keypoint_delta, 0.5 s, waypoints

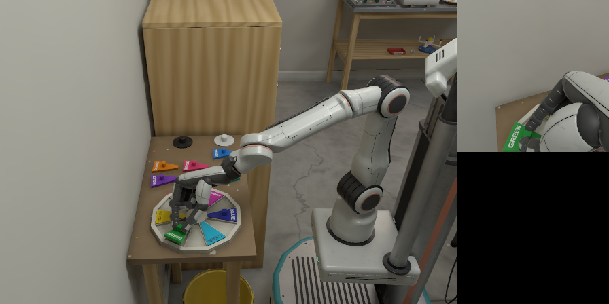R -129 828 812, -32 75 -58, -86 2 50, 1, tips 23 50 176, 23 80 178, 10 64 89, -15 61 80, -31 59 72. Camera 881, 0 58 81, 100 0 0

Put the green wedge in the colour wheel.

R501507501497507509504505504t501510497i501490497m500499500r500500500l501500501
